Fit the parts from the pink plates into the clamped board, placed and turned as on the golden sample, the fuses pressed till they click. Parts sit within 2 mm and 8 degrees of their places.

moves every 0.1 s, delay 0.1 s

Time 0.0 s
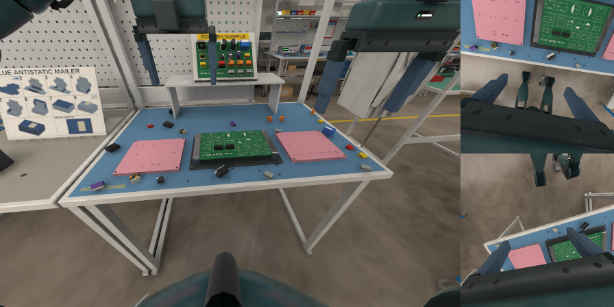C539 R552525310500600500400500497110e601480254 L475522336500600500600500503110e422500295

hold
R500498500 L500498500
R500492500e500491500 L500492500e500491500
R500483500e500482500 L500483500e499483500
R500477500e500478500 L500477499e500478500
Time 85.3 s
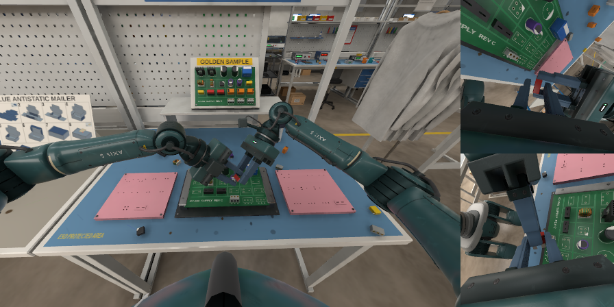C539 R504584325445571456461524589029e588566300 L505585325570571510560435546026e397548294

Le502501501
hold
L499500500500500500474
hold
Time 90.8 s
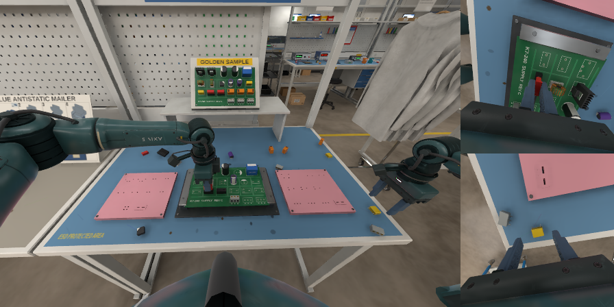C539 R620609322499600502492498600058e633545247 L480605334500600500497500600011e413536303

L499510500
L499509500
hold
L500500500
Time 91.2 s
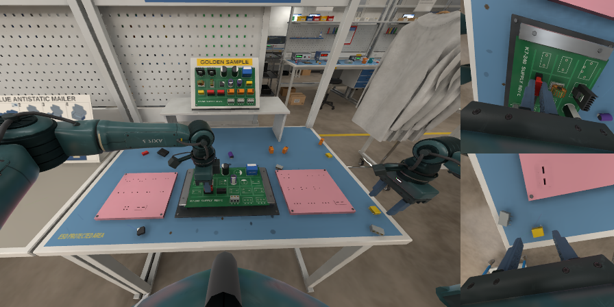C539 R620609322499600502492498600058e633545247 L480607334500600500497500600011e413537303

hold
hold
hold
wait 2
R500505500500500500480
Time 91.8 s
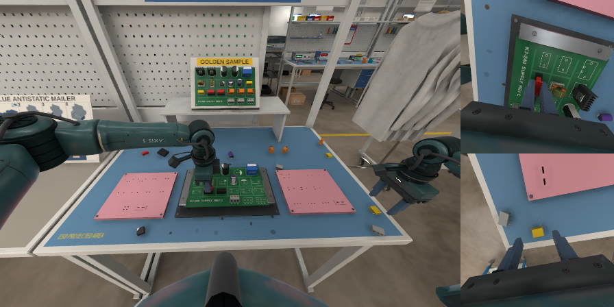C539 R620609322499600502492498600058e633545246 L480607334500600500497500600011e413537303

R499512500
R499519500
R500523500
R500519500501499500500
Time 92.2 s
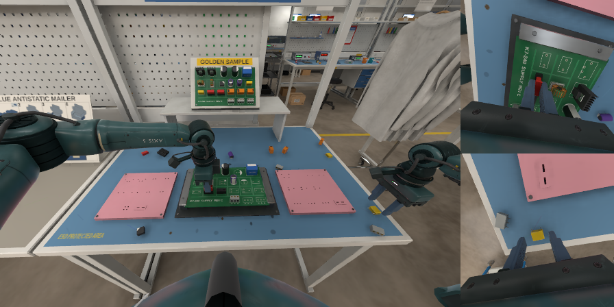C539 R620613322499600502492498600040e633546247 L480607334500600500497500600011e413537303

R500512500
R500505500
hold
hold
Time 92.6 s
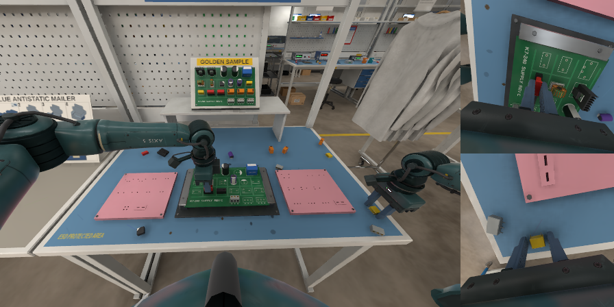C539 R620619322499600503491497600038e632547248 L480607334500600500497500600011e413537303

R500500500500500500462
hold
hold
hold
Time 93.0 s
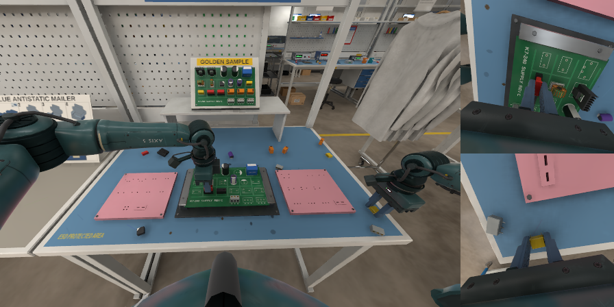C539 R620619322499600503491497600026e632547248 L480607334500600500497500600011e413537303

hold
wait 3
R500496500 L499500500500500500514
R499490500500501500500 L499500500500500500507
R495482500499504500500
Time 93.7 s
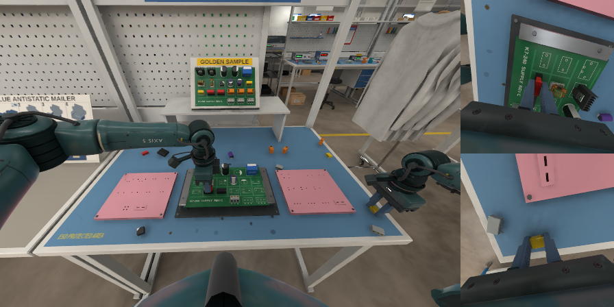C539 R620618322499600503491497600025e632547247 L480607334500600500497500600017e413537303

R488476500498508502500 L500498500
R474477501496519504500 L501492500
R459480502493530506500 L501485499500501499528
R446484502489539506500 L503479498501506495500
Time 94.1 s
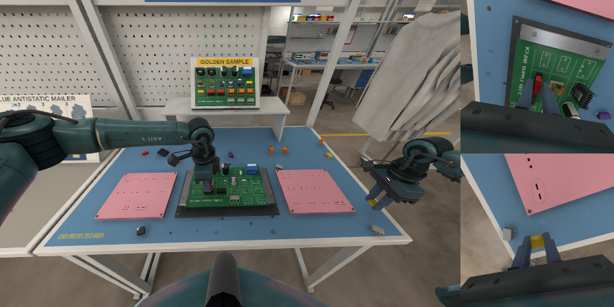C539 R611609322494600499513502599025e632547248 L480604334500600500497500600018e413536303

R438487503487545506500 L507476496503513490500
R434488503485547505500 L512475494506521484500
R435487502483547504500 L516476492508528479500
R434487502480547502500e483512533 L518477490512532477500
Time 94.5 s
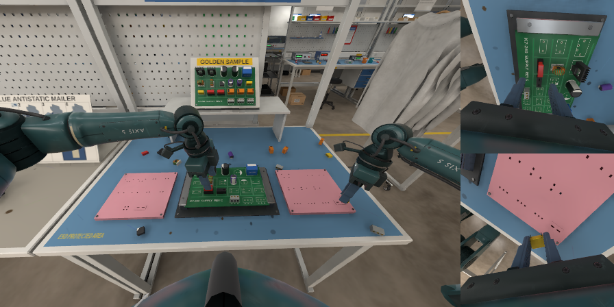C539 R581602323477596485575527560025e626555264 L485592331524597505526489596046e403535298

R434487503479546501500 L518477489516532476500
R435487503477545499500 L518476489520531476500
R435487503475544498500 L518477490522529477500
R435487503474543497500 L517481492520523481500
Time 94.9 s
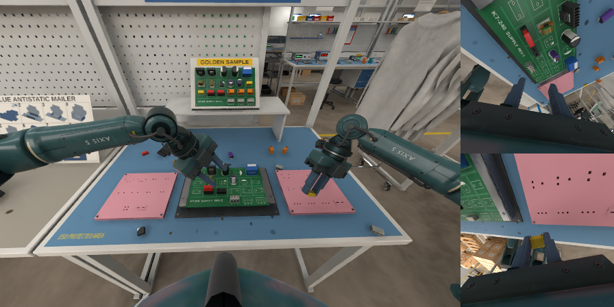C539 R555597324464589473593537498025e619559275 L492583327556582511553455571046e394541292

R435487503473542495500 L515487494517517485500
R435487503471540494500 L511493496511511491500
R435486503469538493500 L507498498506505496500
R440487503469535492500 L504500500502502498500
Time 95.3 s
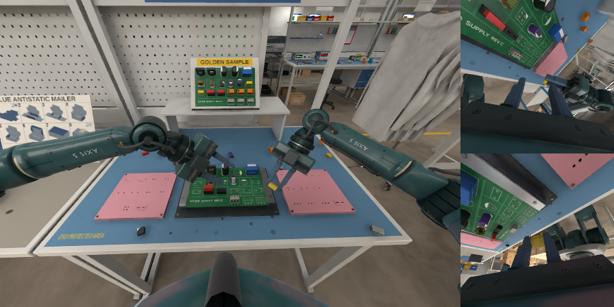C539 R526591325450578463573515433025e606563289 L497579325572568512556432546046e389547288

R447488503472531493500
R462492502480521495500
R477495501487513496500
R489498501493506498500
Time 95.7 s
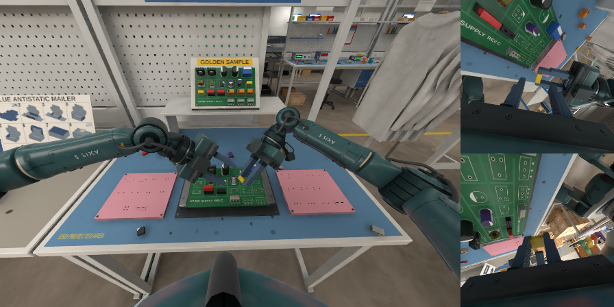C539 R506586325441568457542480411025e594564298 L498579325573567512556430545046e390548288

hold
R500500500
hold
L501501500500500500480
L504504501500500501500
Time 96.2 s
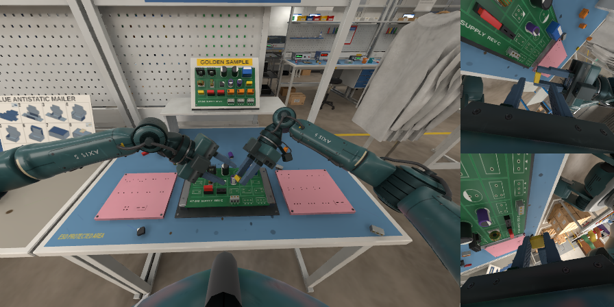C539 R504586326440567456538476411025e592564299 L498579325573567512556430545046e390548288

L507507502500501503500
L513512503
L517516503500501502500e515503512
L514513502e511501509
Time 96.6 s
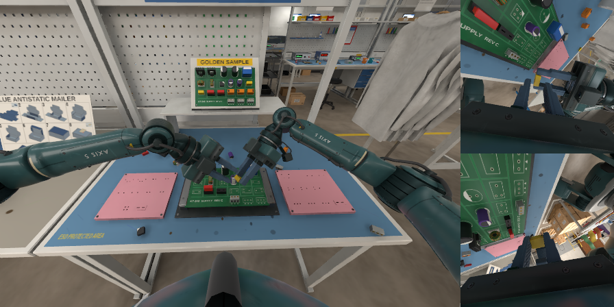C539 R504586326440567456539476411025e592564299 L501582325572569512558432545026e393548291

L508507501
L503504500
hold
hold
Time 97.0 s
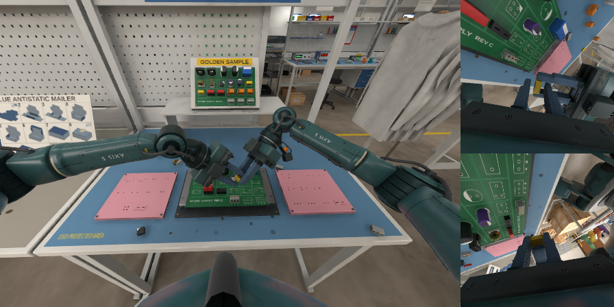C539 R504586326440567456539476411025e592564299 L506586326571570511559433544026e397549294

L500500500500500500474
hold
hold
hold
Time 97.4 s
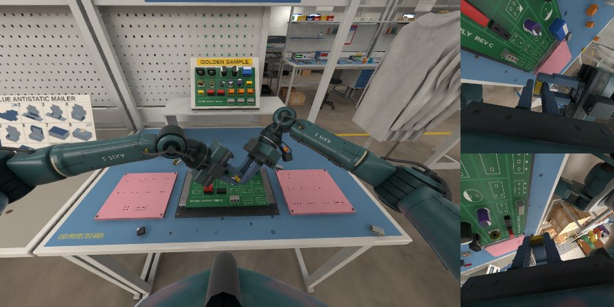C539 R504586326440567456539476411025e592564299 L506586326571570511559433544013e397549294

L500500500
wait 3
R501500500500500500515
R501500500500500500512
hold
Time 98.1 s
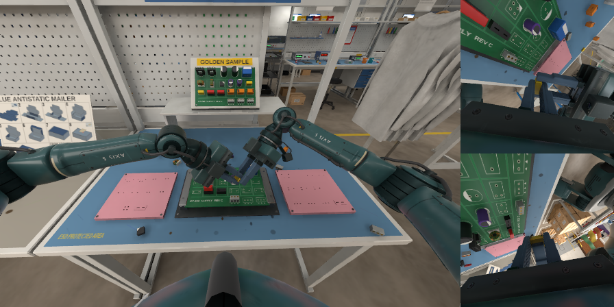C539 R504586326440567456539476411025e592564299 L506586326571570511559433544011e397549294

hold
hold
R500499500
R502497502
R506493505
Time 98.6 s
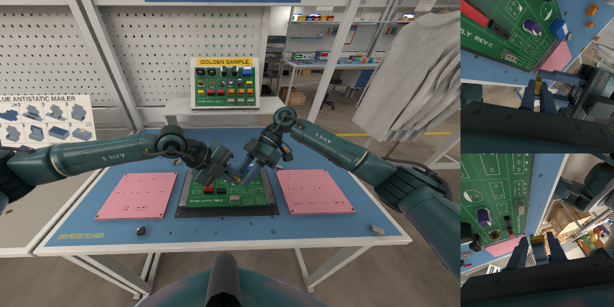C539 R505586326440567456539476411037e592564299 L506586326571570511559433544011e397549294

R512489507501500500500
R519487508502500499500
R529491505504498498525
R539499499508495497500
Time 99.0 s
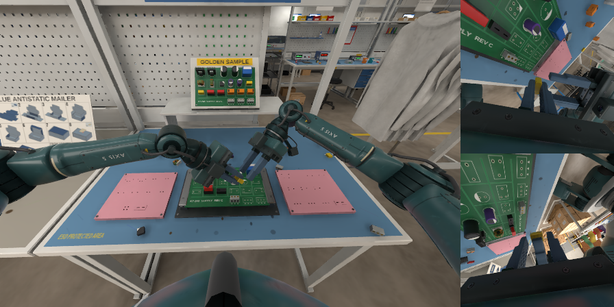C539 R510581328440568457538477411037e594561299 L506586326571570511559433544011e397549294

R548507492512492496500 L501501502498498501500
R555513487514490495500 L504504504494495504500
R559517485515490494500 L509508509489490509500
R560517485515489493500 L514513515483482515500
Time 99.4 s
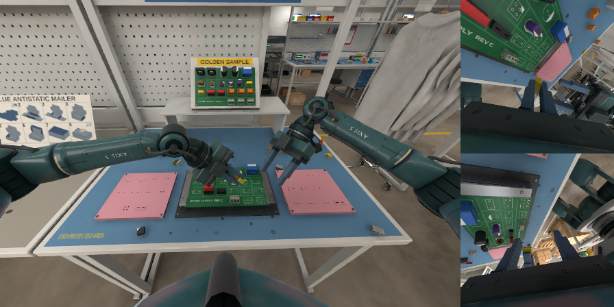C539 R530584326449578464547490412062e607559290 L506587327569572511559436549011e399548295

R560517485514488492500 L518517520480475520500
R561517484514487492500 L520518523479469523500
R560516484513487492500 L520518524481466524500
R558515485512488492500 L519517523485466525500
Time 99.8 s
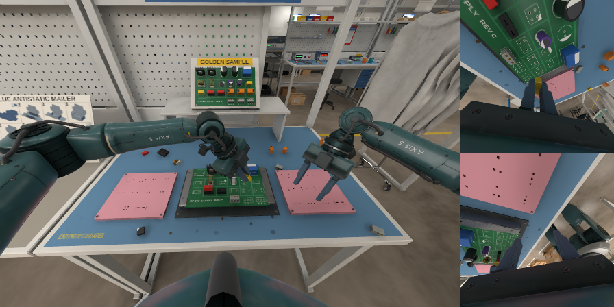C539 R557592319464590476561503421062e622555273 L514594335543590506548472583011e420542306

R558516486512487491500 L518516521489468523500
R559516485512487491500 L515516518494472520500
R559515484511487490500 L511516513497479515500
R558515485510486490500 L506515507499489508500
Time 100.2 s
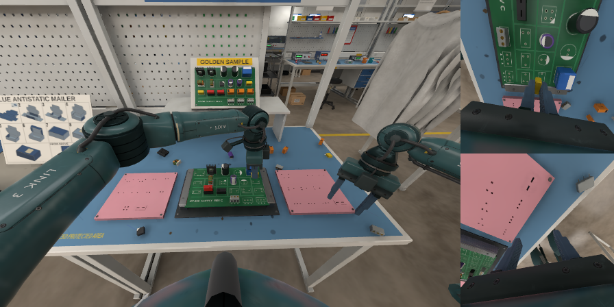C539 R586600312482598490577508437062e632545248 L522602345505600500504500600011e457539307

R553516486509487490500 L502513503500495503500
R543516489507490492500 L500509501
R530514492505493494500 L500505501
R517510496
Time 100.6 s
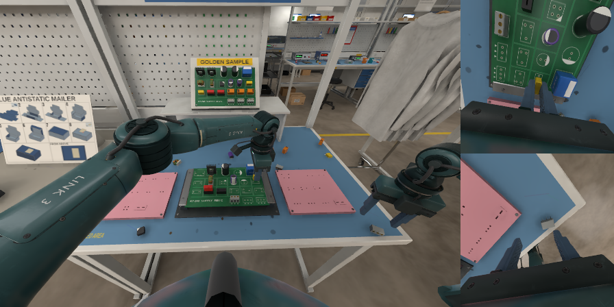C539 R606606307495600500587504451062e634538237 L523606346500600499496501600011e461541306

R506506499501499499500 L500501500
hold
hold
R500500499
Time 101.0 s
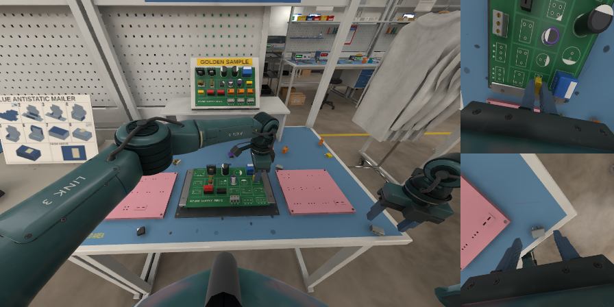C539 R610609306498600503589503454062e634536235 L523607346500600499496500600011e461542306

hold
R500500500
L500502501
L500503501
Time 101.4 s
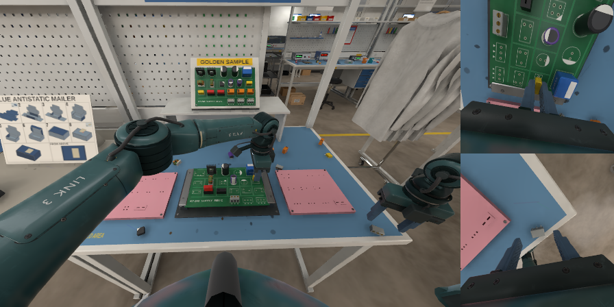C539 R610609306498600503589503454062e634536234 L523607346500600499496501600011e461542306

L501503500
L501503499
L500505500
L500506500
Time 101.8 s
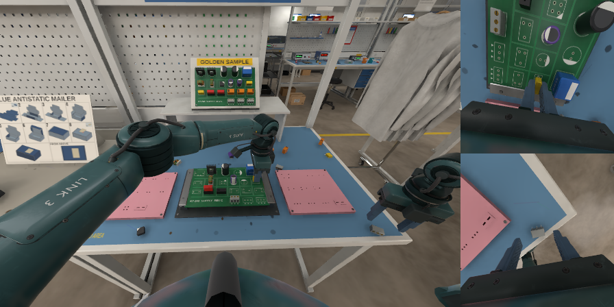C539 R610609306498600503589503454062e634536235 L523608346500600500497500600011e461542306

L500506500
L500506500
L500505500
hold
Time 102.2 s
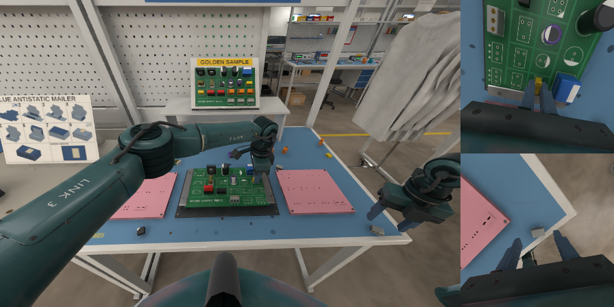C539 R611609306498600503589503454062e634536235 L523610347500600500497500600011e462543306

L500501501
L500501500
hold
hold
hold
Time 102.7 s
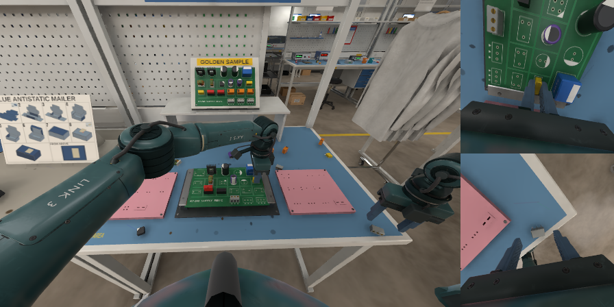C539 R610609306498600503589503454062e634536235 L523610346500600500497500600011e461543306

hold
R500505500500500500480
R500511500
R501519500
R501523500
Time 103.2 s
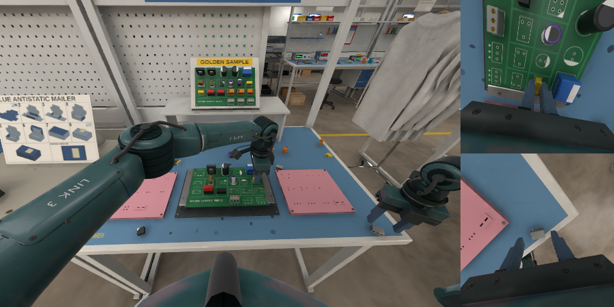C539 R610612306498600503589503454048e634536235 L523610346500600500497500600011e461543306

R500519500
R499512500
R500506500
hold
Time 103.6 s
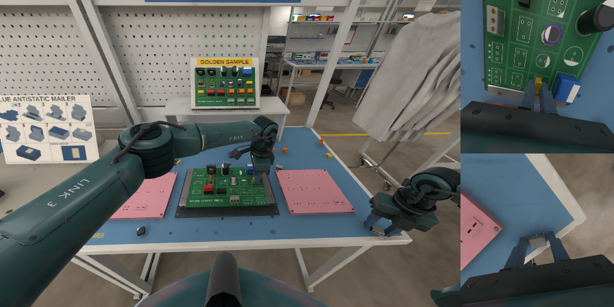C539 R610620306498600503589503454042e634538237 L523610346500600500497500600011e461543306

hold
R500499501500500500460
R500499501500500500460
R500500500500500500461
